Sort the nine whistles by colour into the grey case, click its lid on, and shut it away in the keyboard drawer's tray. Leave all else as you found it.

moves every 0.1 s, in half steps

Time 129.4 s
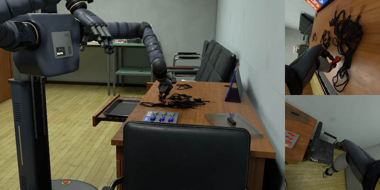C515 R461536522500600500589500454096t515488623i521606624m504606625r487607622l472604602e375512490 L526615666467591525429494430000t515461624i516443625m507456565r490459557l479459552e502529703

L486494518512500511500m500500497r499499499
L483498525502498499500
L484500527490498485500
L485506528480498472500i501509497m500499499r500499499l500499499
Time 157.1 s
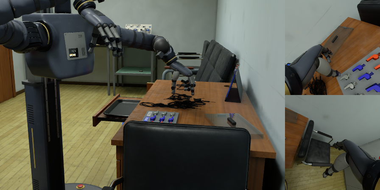C515 R470535504500600500584500446096t515488623i521606624m504606625r487607622l472604602e381511480 L546590601501600500405501532068t515501626i516403626m504432619r488451607l479459589e521546690

Li506486497m500456516r497436528l492438527
Lm501476501r500457505l494448503
Lm500488499r501481497l499477495
Ll501493497
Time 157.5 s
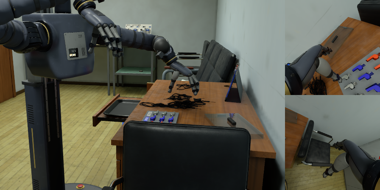C515 R470535504500600500584500446096t515488623i521606624m504606625r487607622l472604602e381511480 L546590601501600500405500532096t515512623i521396625m504395625r487394622l472399604e521546690

Lm500497500l500496498
hold
L503500498t500490502i500505501m500505500r500506500l500504502
L518502491500496500500t500483502i500512501m500512500r500513500l500509505
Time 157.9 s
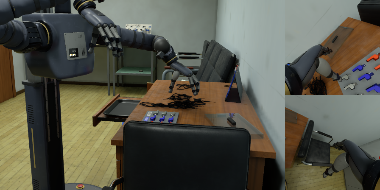C515 R470535504500600500584500446096t515488623i521606624m504606625r487607622l472604602e381511480 L547590601501600500405500531093t515507624i521400626m504397625r488397621l472399604e522546690

L537504484500492500500t500485501m500512500r500513500
L563506477500486500500t500490500i500507499m500512500r500512500l500509504
L584508468500482500500t500491500i500507499m500512500r500513500l500512502
L599512462500478500500t500489500i500510500m500512500r500512500l500512501
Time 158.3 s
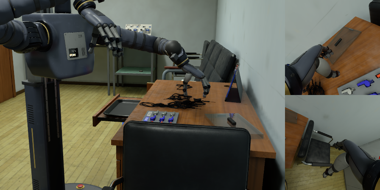C515 R470535504500600500584500446096t515488623i521606624m504606625r487607622l472604602e381511480 L561592595500600501402500521063t515491625i521413626m504414625r488415621l472415610e524548682

L604512456499476498500t500489500i500510500m500512500r500512500l500511500e520506423
L607510456499476498500t500491500i500511500m500511500r500505500l500504500e519500417
L605510460499476498500t500498500i500504500m500505500r500505500l500504500e514500413
L596512465499478498500t500498500i500506500m500503500r500504500e510500414
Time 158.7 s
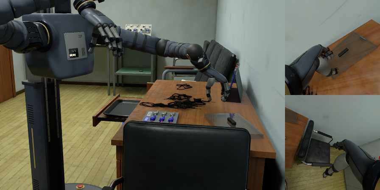C515 R470535504500600500584500446096t515488623i521606624m504606625r487607622l472604602e381511480 L584595586499600500400499503043t515482625i521423626m504425626r488424621l472423609e528549664

L585512470499480498500t500498499i500503499
L566508477501486497500t501493498i500505499m500503499
L545504481501490497500t500498500i500502500m500501500
L522500491t500501500i500500501
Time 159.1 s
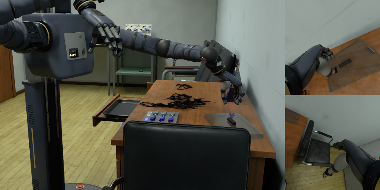C515 R470535504500600500584500446096t515488623i521606624m504606625r487607622l472604602e381511480 L596596581499600500400499493036t515478624i521428625m504427625r488426621l472424609e528548649

Li500499500
hold
hold
L500502500
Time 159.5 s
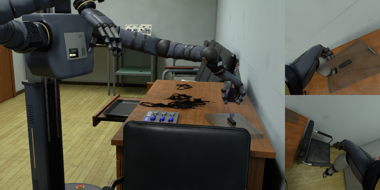C515 R470535504500600500584500446096t515488623i521606624m504606625r487607622l472604602e381511480 L596596581500600500400500493038t515480624i521427625m504427625r488426621l472424609e528548649

hold
hold
hold
L499518494
L498538489
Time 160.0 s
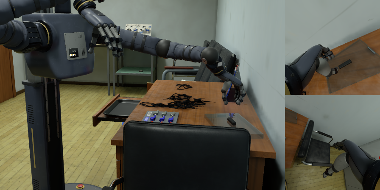C515 R470535504500600500584500446096t515488623i521606624m504606625r487607622l472604602e381511480 L596598581500600500400500493038t515480624i521427625m504427625r488426621l472424609e528549648

L498554485
L498556485
L498552489
L500542496
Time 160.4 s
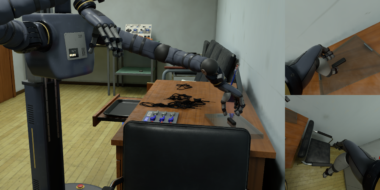C515 R470535504500600500584500446096t515488623i521606624m504606625r487607622l472604602e381511480 L596609578500600500400500493038t515480624i521427625m504427625r488426621l472424609e526554644

L499532498
L500524500
L501514502
hold
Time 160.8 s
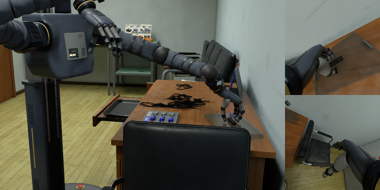C515 R470535504500600500584500446096t515488623i521606624m504606625r487607622l472604602e381511480 L596615578500600500400500493038t515480624i521427625m504427625r488426621l472424609e525556643

hold
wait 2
Lt500497500i500503500m500505500r500504500l500504500
Lt500496500i500504500r500505500l500505500
Li500504500m500505499r500505500l500505500
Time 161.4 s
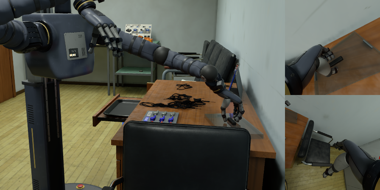C515 R470535504500600500584500446096t515488623i521606624m504606625r487607622l472604602e381511480 L596615578500600500400500493033t515477624i521429625m504431626r488429621l472427609e525556643

Lt500497500i500504500m500505499r500505500l501505500
Lt500497500i500504500m500505500r500505500l501505500
Lt500497500i500504500r500505500l500505500
Lt500497500i500504500m500504500r500505500l500505500
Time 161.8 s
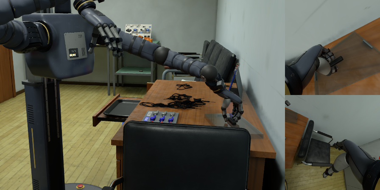C515 R470535504500600500584500446096t515488623i521606624m504606625r487607622l472604602e381511480 L596615578500600500400500493024t515474624i521434625m504436625r488436621l473433609e525556643

Lt500497500i500504500m500505500r500505500l500505500
Lt500496500i500504500m500505500r500505500l500505500
Lt500496500i500504500m500499500r500505500l500505500
Lt500496500i500504500m500498500r500505500l500505500
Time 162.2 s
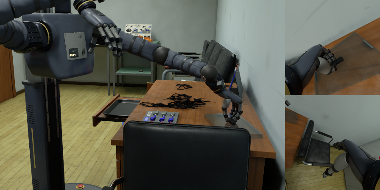C515 R470535504500600500584500446096t515488623i521606624m504606625r487607622l472604602e381511480 L596615578500600500400500493015t515470624i521439625m504440625r488441622l472440609e525556643

Lt500501500i500504500r500500499l500505500
L499498498500498500500i500505500r500500499l500505500
L497486499t500493498i500502499m500502499r500502499l501500500e503488505
L494468499t501481494i499506497m500505498r500501500l500498500
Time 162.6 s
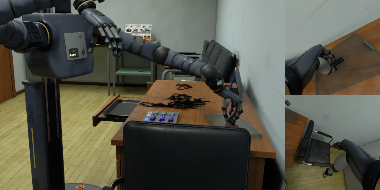C515 R470535504500600500584500446096t515488623i521606624m504606625r487607622l472604602e381511480 L596614578500600500400500493015t515471624i521442626m504438625r488442621l472445609e526555643

L489446502t503472490i499511495m500507497r500502499l500498500
L479434504498502501500i499510496m500506498r500502499
L463434509498504501500t502486494i500509496l500501500
L442446513500506500500t499508505i500500502m500500503r500503501l500504500
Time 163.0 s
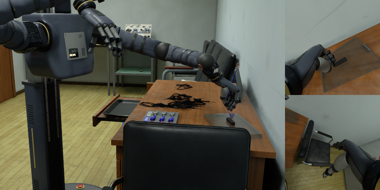C515 R470535504500600500584500446096t515488623i521606624m504606625r487607622l472604602e381511480 L591601578500600499400500494000t516453619i521445624m504446623r488444620l472443609e528551649

L418466516500508500500m500500503e503494562
L397484520501510502500t500505504i500502501m500502502r500503501e500498564
L389496522501512502500t500498501i500505500m500505500r500503500e497502559
L389502522501512502500t501493498i500505498m500502499
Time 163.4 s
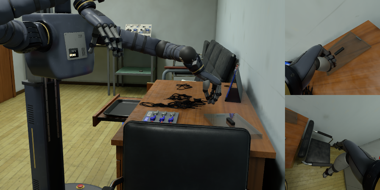C515 R470535504500600500584500446096t515488623i521606624m504606625r487607622l472604602e381511480 L571596582501600499400501501000t515460624i521447626m504447626r488448622l472447609e528551662

L386504522499512503500t502482493i499511496m500505498
L383502521500512504500t503473487i499516493m501507496
L386500522502512503500t504474488i498517493
L389502522501512502500i496515493e493506523
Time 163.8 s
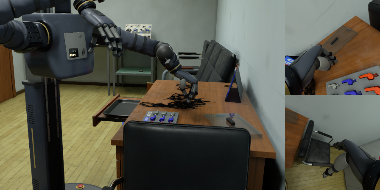C515 R470535504500600500584500446096t515488623i521606624m504606625r487607622l472604602e381511480 L550596586500600499400500509000t515451621i525452625m504450625r488449621l472447609e526553671

L391506521501512502500t503483491i494508496m500507497e495508518
L397514520501510502500e494514509
L415526515501508502500i496510495
L434538511499506503500i499512494
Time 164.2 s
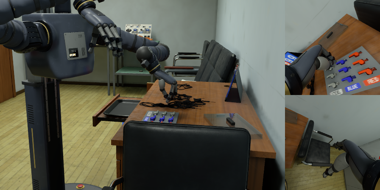C515 R470535504500600500584500446096t515488623i521606624m504606625r487607622l472604602e381511480 L526598591501600499401501517000t513447620i521453624m503449625r488449621l472447609e524556673

L458540508499506503500
L477532505i497511495
L489518502
hold
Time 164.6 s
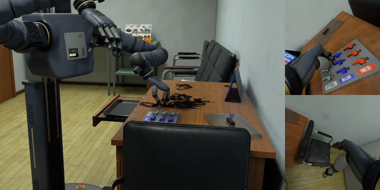C515 R470535504500600500584500446096t515488623i521606624m504606625r487607622l472604602e381511480 L520605592500600499402500520000t513447620i521453624m503449625r488449621l472447609e523560674

Lt505486493i498511495
hold
Li499511495
Lt506486493
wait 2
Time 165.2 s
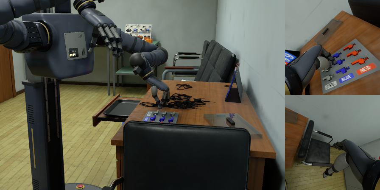C515 R470535504500600500584500446096t515488623i521606624m504606625r487607622l472604602e381511480 L520605592499600499402500520000t512447620i519453624m502448625r488449621l472447609e523560674

hold
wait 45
L519498497500498500500t506488494i500509496m502507497r500499500l500499500
L543496494500496500500t504502499i501498499m502498498r499492501l499492501
L571494489502494499500t503522504i501483502m501488500r500482501l499486501
